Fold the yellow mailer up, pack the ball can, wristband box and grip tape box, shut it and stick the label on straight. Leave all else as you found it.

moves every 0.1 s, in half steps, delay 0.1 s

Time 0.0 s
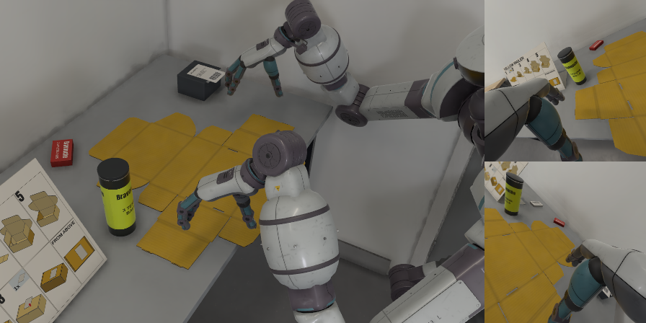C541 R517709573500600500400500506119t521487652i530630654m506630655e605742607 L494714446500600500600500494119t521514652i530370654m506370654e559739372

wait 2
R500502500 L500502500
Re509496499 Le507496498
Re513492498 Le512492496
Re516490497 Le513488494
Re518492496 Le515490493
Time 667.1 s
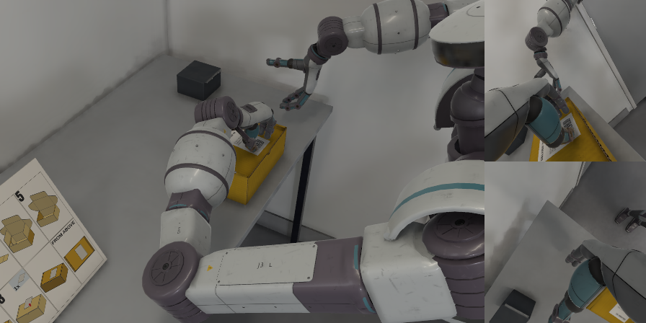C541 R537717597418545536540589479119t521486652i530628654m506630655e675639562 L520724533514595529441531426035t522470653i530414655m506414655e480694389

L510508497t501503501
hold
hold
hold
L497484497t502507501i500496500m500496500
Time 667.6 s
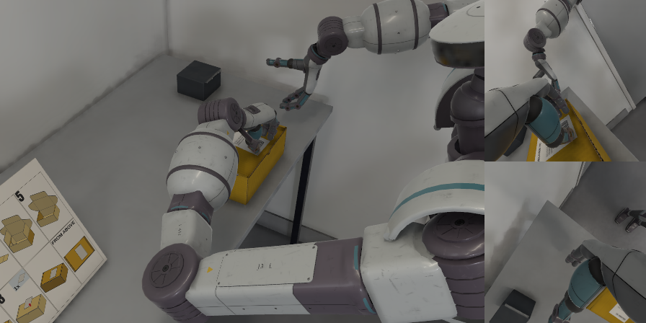C541 R537717597418545537540589479119t521486652i530628654m506630655e675639562 L522724532514595529441531426035t521470653i530414655m506414655e480694389

L493460491t502512501i500493500m500493500
L488448487t500511500i500490500m500490500
L485454484t499509500i500489500m500489500
L481458482498502499500t499508499i500489500m500489500
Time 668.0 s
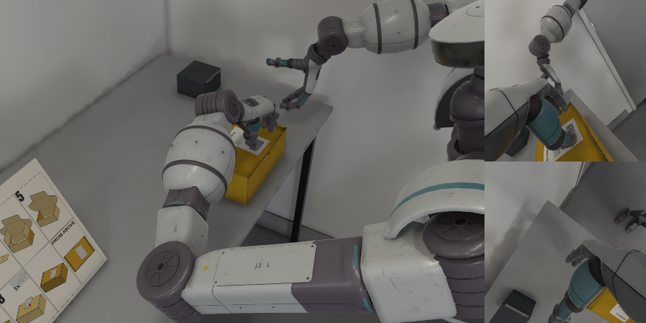C541 R537717597418545537540589479119t521486652i530628654m506630655e675639562 L520716530514595529441532426055t523481654i530406655m506406655e478691387

L480458480t499509500i500489500m500489500
L475460480496502499500t499510500i500489500m500489500
L471462479t500511500i500489500m500489500
L467464475t500511500i500489500m500489500
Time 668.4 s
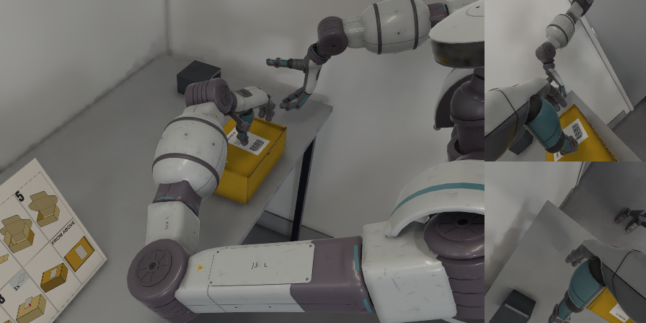C541 R537717597418545536540589479119t521486652i530628654m506630655e675639562 L515707526515595528440531426080t521492654i530392655m506392655e475687385

L466464471497502501500t500511500i500489500m500489500
L462464469t500511500i500489500m500489500
L458466470498502499500t500511499i500490499m500489500
L455472467496500499500t500510498i500491498m500489499
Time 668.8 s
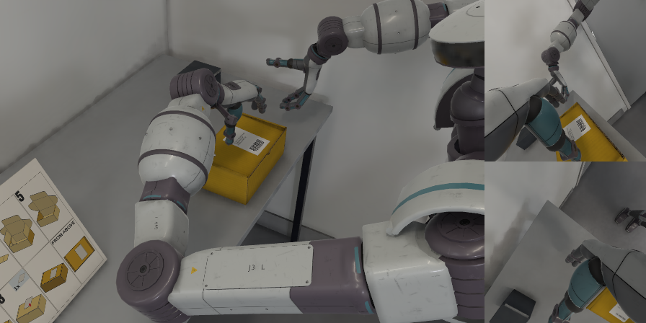C541 R537717597418545536540589479119t521486652i530628654m506630655e675639562 L507699519514595527439530426109t521507654i530377655m506378655e471682380

L451476465496500499500t500510496i500491496m500489497
L448480462t500511495i500489495m500489495
L442482460498502499500t500512493i500489493m500489493
L438486458497502501500t503512493i500488493m500489493
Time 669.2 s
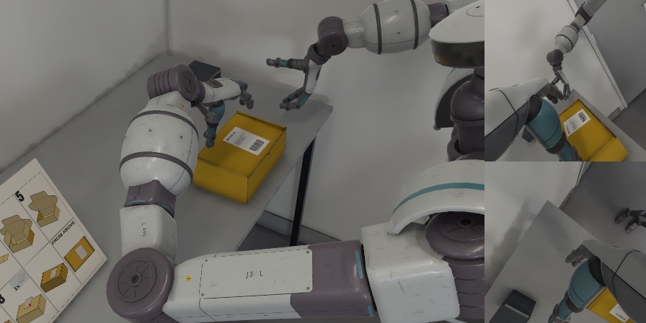C541 R537717597418545536540589479119t521486652i530628654m506630655e675639562 L497694511515596525439529426119t522519649i530365650m506364651e469679374

L439490463496502501500t500512492i500489491m500489492
L461494477t498511493i500488491m500489492
Lt498511490i500489490m500489490
Lt500511491i500488490m500489490
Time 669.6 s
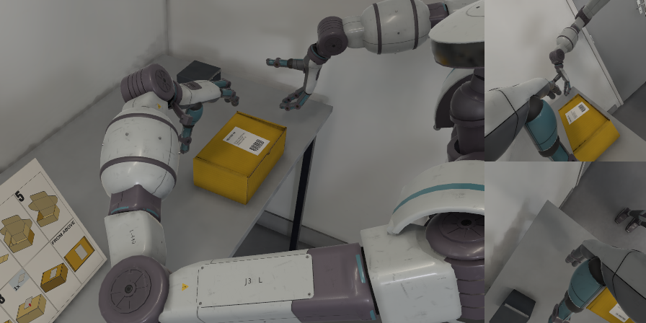C541 R537717597418545537540589479119t521486652i530628654m506630655e675639562 L487692505516596523438528427119t521534640i530351640m505350641e468676368

L502502501t501507493i500491492m500491492
L500502500500500500500t500505495
hold
L500500500
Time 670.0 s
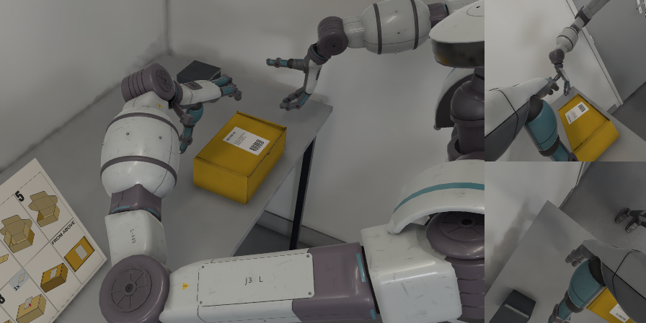C541 R537717597418545537540589479119t521486652i530628654m506630655e675639562 L487692505515596523438528426119t521544631i530340631m505340632e467676368

hold
hold
hold
hold
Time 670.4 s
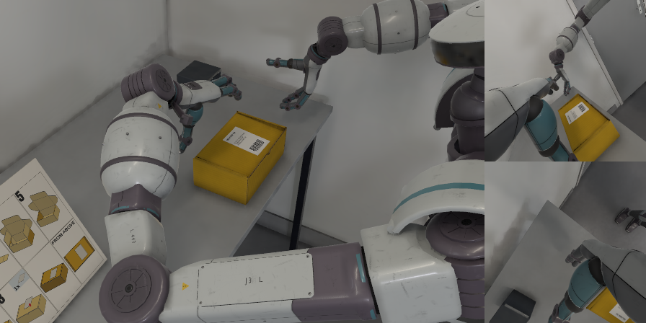C541 R537717597418545537540589479119t521486652i530628654m506630655e675639562 L487692505515596523438528426119t521545630i530340630m505339632e467676368

hold
hold
hold
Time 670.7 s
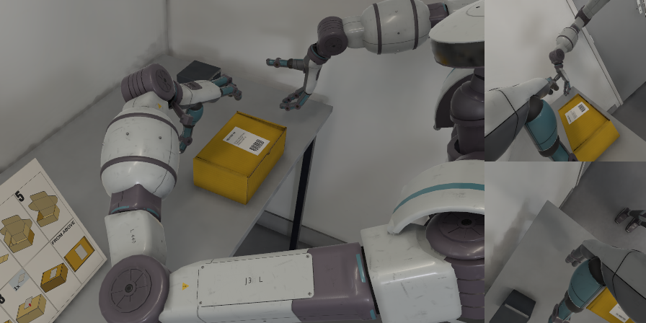C541 R537717597418545537540589479119t521486652i530628654m506630655e675639562 L487692505515596523438528426119t521545630i530340630m505339632e467676368

hold
hold
hold
hold
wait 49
done
